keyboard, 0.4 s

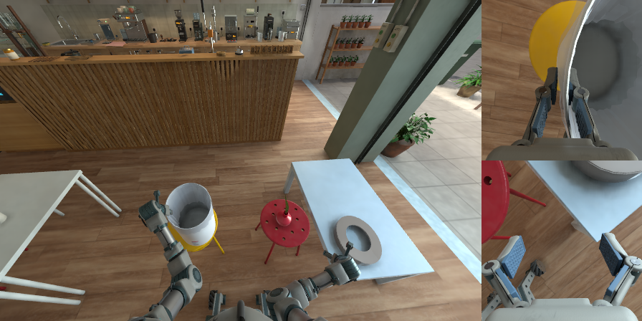R 499 992 230, 26 90 35, 82 -1 -57, 96. L -394 851 419, -5 92 39, 96 -6 26, 11. Base. Head 0 46. Camera 1599, 0 72 69, 100 0 0

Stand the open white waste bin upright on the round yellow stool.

L> a47 f32 w25 q4 l1 x11
